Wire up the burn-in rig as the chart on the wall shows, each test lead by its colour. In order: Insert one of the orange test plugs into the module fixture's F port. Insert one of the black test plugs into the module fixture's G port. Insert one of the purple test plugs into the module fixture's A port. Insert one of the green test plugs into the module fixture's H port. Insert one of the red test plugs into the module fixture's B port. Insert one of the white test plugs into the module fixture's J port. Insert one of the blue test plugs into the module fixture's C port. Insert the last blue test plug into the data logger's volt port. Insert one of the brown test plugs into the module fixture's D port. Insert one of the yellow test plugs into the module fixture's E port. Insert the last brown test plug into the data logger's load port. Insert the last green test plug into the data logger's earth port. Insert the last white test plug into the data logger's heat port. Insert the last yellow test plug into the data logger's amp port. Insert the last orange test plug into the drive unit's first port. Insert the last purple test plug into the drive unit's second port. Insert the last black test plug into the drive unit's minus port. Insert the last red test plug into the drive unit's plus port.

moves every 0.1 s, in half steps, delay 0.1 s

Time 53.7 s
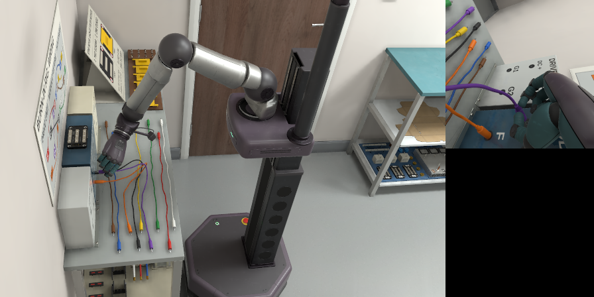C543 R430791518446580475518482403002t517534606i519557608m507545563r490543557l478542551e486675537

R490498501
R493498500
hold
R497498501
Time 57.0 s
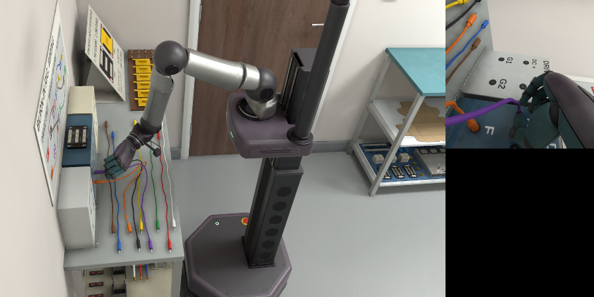C543 R430791518417551476518483403006t517532606i518562608m507544573r490540564l479539558e482683538

hold
R502498501
hold
hold
Rt500505500i500495500
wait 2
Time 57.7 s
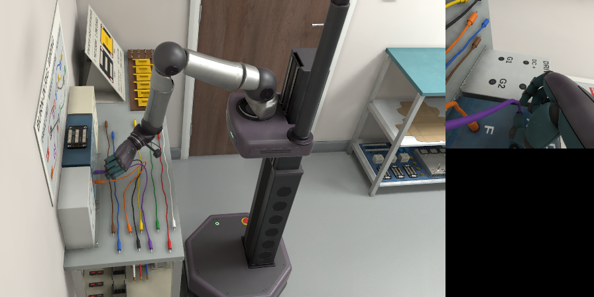C543 R430791518416549476518483403005t517533606i518561608m507543574r490540566l479539559e482683538

Ri500498500
hold
Rt501499499i501498499
Rt501503498i501494497m500500498r500500497l500500498
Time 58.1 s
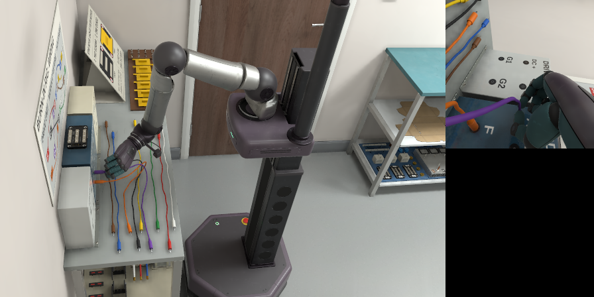C543 R430791518416549476518483403000t517537606i518557608m507543574r490540566l479539559e482683538

Rt501508495i502490494m500500497
R499498502t501508496i502491496m500500497r500500497l501500497
R493498500t500501501i500502501m499500502r500500502l500500502
R487498498i498503501r500500502l500500502
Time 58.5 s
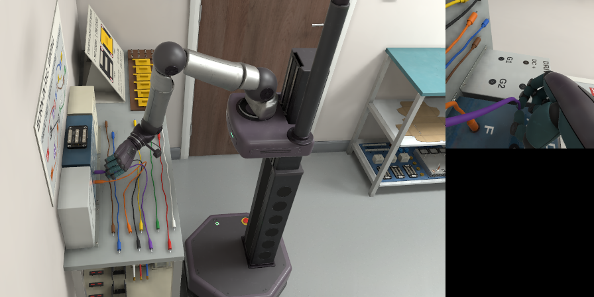C543 R430791518417550476518483403000t518537605i521554607m507543571r490540563l479539557e482683538

R482498498m500500503
R481498497t499500501i498502501r500500501l500500501
R482496498
R476494496499500502500i499500500
